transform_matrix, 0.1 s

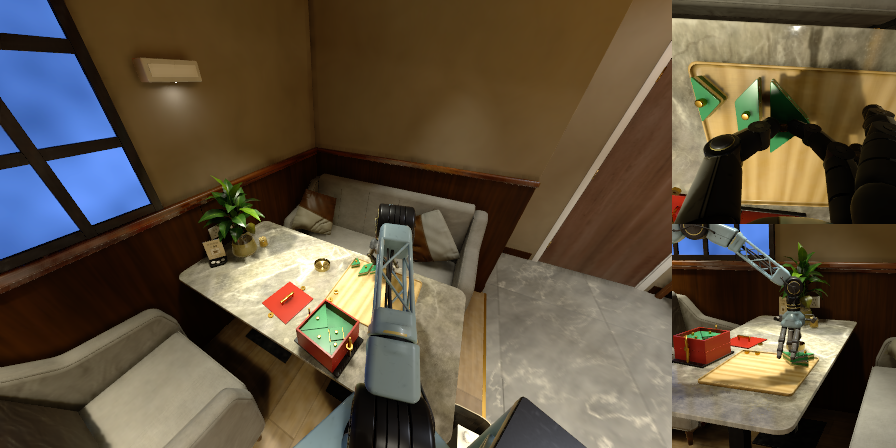R 654 -634 106, 0 0 -100, -92 -40 0, 9, tips 0 -18 176, 30 108 170, 0 15 178, -30 107 171. Base. Camera 12 149 1023, 67 -50 -55, -60 -80 0
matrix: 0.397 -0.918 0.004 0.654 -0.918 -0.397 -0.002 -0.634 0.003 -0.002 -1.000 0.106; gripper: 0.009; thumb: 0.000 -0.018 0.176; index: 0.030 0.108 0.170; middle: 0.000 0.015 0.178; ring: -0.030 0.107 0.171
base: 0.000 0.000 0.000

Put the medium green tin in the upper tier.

matrix: 0.443 -0.897 -0.001 0.639 -0.897 -0.443 0.002 -0.604 -0.002 0.000 -1.000 0.154; gripper: 0.000; thumb: 0.000 -0.010 0.173; index: 0.030 0.102 0.173; middle: 0.000 0.004 0.174; ring: -0.030 0.105 0.172
